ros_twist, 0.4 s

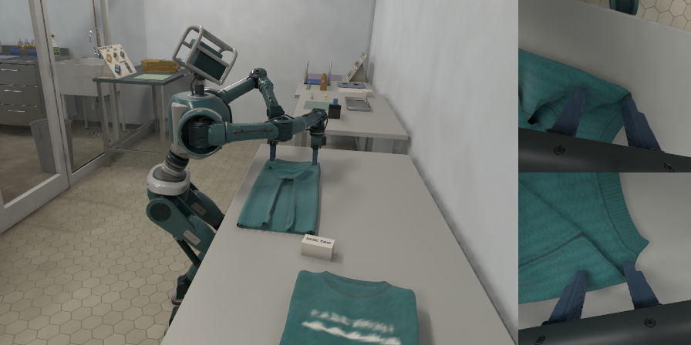R 541 55 828, -1 -5 -100, 20 98 -5, 45. L 353 101 829, -1 -5 -100, 20 98 -5, 45. Base. Camera 159 -1699 1468, 7 93 -37, 100 -6 3

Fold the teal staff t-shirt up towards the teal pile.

right_twist: {linear: {x: 0.000, y: -0.001, z: -0.017}, angular: {x: 0.00, y: 0.00, z: 0.00}}
right_gripper: {position: 0.045}
left_twist: {linear: {x: 0.000, y: 0.000, z: -0.016}, angular: {x: 0.00, y: 0.00, z: 0.00}}
left_gripper: {position: 0.045}
cmd_vel: {linear: {x: 0.000, y: 0.000}, angular: {z: 0.000}}
